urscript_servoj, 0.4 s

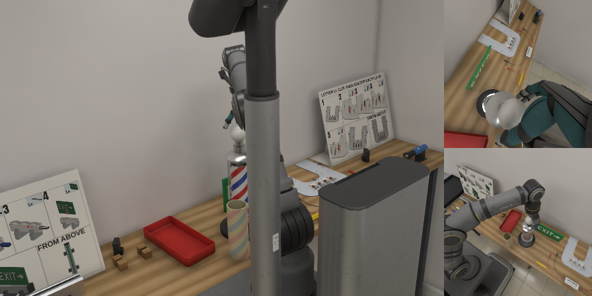R joints 7 22 -28 68 2 91 81, 456 -200 336, 20 45 -87, -35 -80 -49, 68, tips 13 0 105, 18 81 106, 4 80 105. Torso joints 515. Base. Camera -574 607 831, 75 -54 -39, -60 -80 -6
servoj([0.1271, 0.3814, -0.4803, 1.1949, 0.0365, 1.5844, 1.4126])
rq_move(41)
set_thumb([0.013, 0.000, 0.105])
set_index([0.018, 0.081, 0.106])
set_middle([0.004, 0.080, 0.105])
set_torso([0.515])
set_base([0.000, 0.000, 0.0000])

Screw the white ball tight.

servoj([0.2759, 0.4104, -0.3084, 1.1294, 0.0696, 1.4907, 0.3636])
rq_move(44)
set_thumb([0.013, -0.001, 0.105])
set_index([0.018, 0.080, 0.106])
set_middle([0.003, 0.079, 0.105])
